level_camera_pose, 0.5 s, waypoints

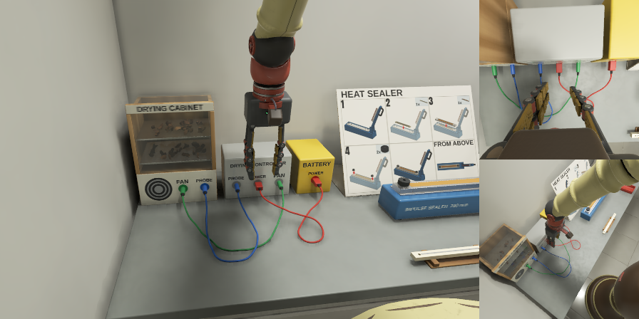R 57 330 641, -1 99 12, 99 0 14, 48. Base. Camera 461, 0 44 90, 100 0 0
R514583410499599512599500514048 B500500500

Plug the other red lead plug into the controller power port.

R515570398499600507599500513110 B500501501
